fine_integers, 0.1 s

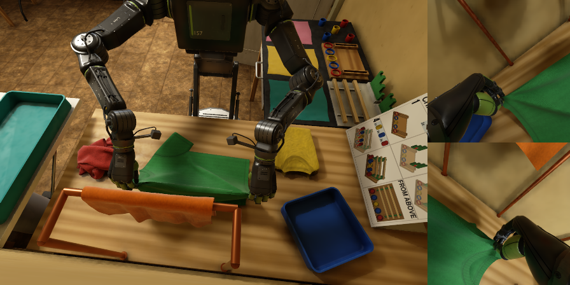R 674 -197 120, 6 0 -100, 100 0 6, 0, tips 16 43 123, 20 58 126, 5 57 125, -12 51 122, -28 53 109. L 674 200 122, 7 0 -100, -100 0 -7, 0, tips 18 -47 122, 23 -59 126, 4 -54 124, -12 -52 122, -28 -54 109. Base. Camera 907 92 812, -51 -5 -86, -10 100 0
67361,-19653,12006,21870,21903,602,0,1601,4275,12256,2046,5775,12579,460,5687,12497,-1217,5119,12168,-2797,5301,10907,67438,20047,12245,-21862,21880,-699,0,1787,-4689,12176,2312,-5933,12589,419,-5397,12372,-1217,-5153,12160,-2784,-5363,10901,0,0,0

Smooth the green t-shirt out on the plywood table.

67675,-19800,13982,21735,21763,971,5,1905,6715,11040,1975,3983,11851,431,4965,12180,-1218,5112,12169,-2789,5297,10908,67821,20101,14217,-21748,21765,-971,0,1900,-6835,11043,1992,-4099,11851,489,-4985,12186,-1218,-5146,12161,-2775,-5359,10902,6,-1,0
